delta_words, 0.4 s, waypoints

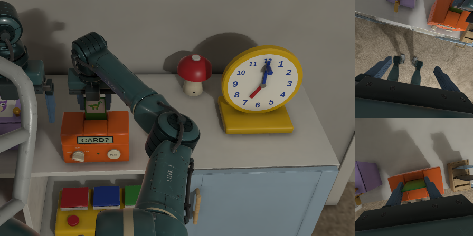R -158 779 915, -2 97 26, 100 0 10, 53. L -271 639 705, 0 100 0, 100 0 9, 110. Camera 929, 4 66 75, 100 -6 0

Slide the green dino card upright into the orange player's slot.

R down 11 close 10
